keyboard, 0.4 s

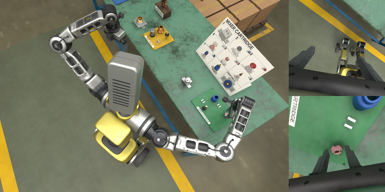R 524 1017 278, 0 100 0, 38 0 92, 41. L -157 760 615, 0 100 0, 78 0 -62, 110. Base. Camera 1048, 0 93 37, 100 1 0

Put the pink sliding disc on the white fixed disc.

R> a1 f8
